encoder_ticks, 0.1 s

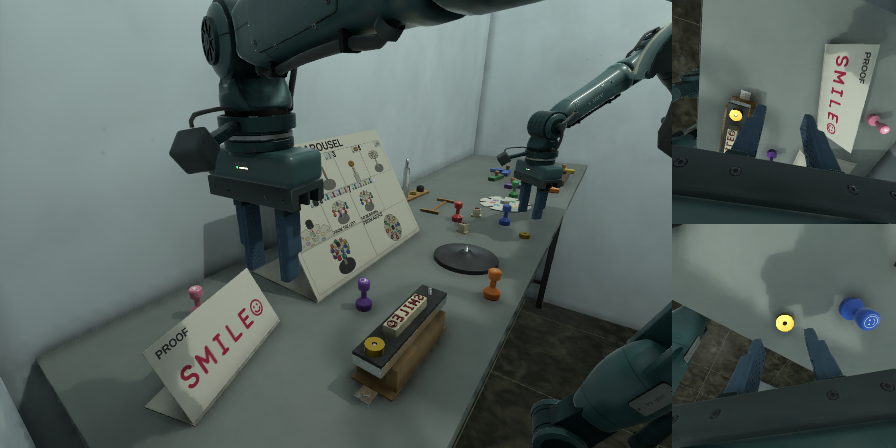R joints 49 106 -83 136 -107 61 7, 222 -400 74, 0 0 -100, 47 -88 0, 45. L joints 102 38 -107 74 -78 84 -69, 559 258 202, 0 0 -100, 98 -22 0, 40. Torso joints 435. Base. Camera 373 534 374, 35 -86 -37, -93 -37 -2
2611,3256,1106,3596,834,2740,2128,45,3210,2486,833,2892,1156,3005,1264,40,435,0,0,2048

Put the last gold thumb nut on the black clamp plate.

2585,3220,1076,3568,783,2703,2153,38,3210,2486,833,2892,1156,3005,1265,40,435,0,0,2048
